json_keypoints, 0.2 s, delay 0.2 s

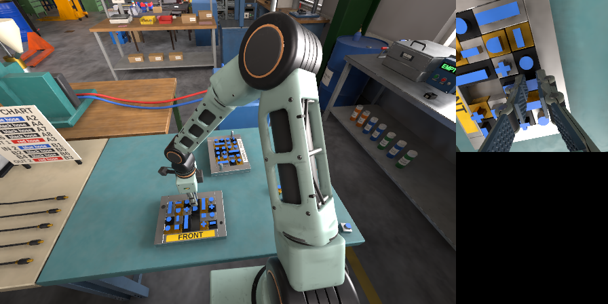R 370 234 58, 0 0 -100, 100 4 0, 15. Base. Camera 0 129 703, 69 -6 -72, -8 -100 0
{"arm": {"points": [370.6, 234.5, 178.5, 352.4, 233.4, 58.6, 387.7, 234.7, 58.4]}, "base": [0.0, 0.0, 0.000]}

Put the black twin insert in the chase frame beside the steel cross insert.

{"arm": {"points": [370.5, 234.3, 176.5, 344.9, 233.1, 56.6, 395.2, 235.0, 56.4]}, "base": [-0.1, 0.2, 0.000]}
